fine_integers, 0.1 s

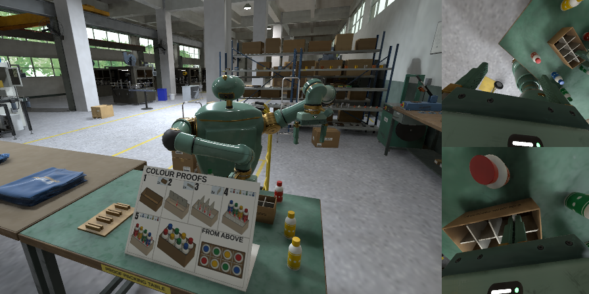R 500 -29 912, 0 0 -100, -49 -87 0, 2. L 447 274 1147, 0 0 -100, 0 -100 0, 110. Base. Camera 1319 -252 1432, -94 16 -31, 17 99 -1
49959,-2890,91218,-30389,7947,8,208,44737,27427,114711,-31413,6,58,11000,0,0,0

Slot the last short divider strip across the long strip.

49972,-2970,91164,-30392,7948,14,1808,44745,27426,114706,-31412,7,59,11000,0,-3,0
